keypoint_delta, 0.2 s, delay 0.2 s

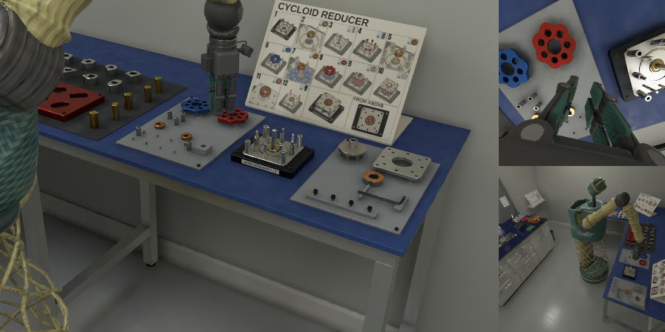R -38 638 1403, 1 100 0, 37 0 -93, 24. Base. Camera 722, 2 50 87, 100 -5 0

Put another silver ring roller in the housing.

R415515526497499499501499500
